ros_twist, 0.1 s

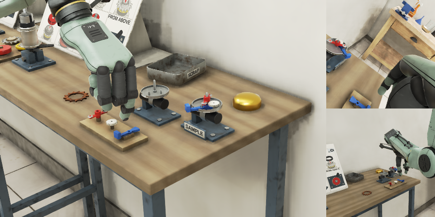R 419 -356 80, 0 0 -100, -21 -98 0, 18, tips 20 30 148, 20 83 149, 8 52 90, -13 49 80. Camera -194 -957 484, 70 56 -43, 61 -79 -5

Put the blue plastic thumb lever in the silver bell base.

twist: {linear: {x: -0.002, y: 0.000, z: -0.022}, angular: {x: 0.01, y: 0.00, z: -0.11}}
gripper: {position: 0.020}
thumb: {thumb_x: 0.000, thumb_y: 0.000, thumb_z: 0.000}
index: {index_x: 0.000, index_y: 0.000, index_z: 0.000}
middle: {middle_x: 0.000, middle_y: 0.000, middle_z: 0.000}
ring: {ring_x: 0.000, ring_y: 0.000, ring_z: 0.000}
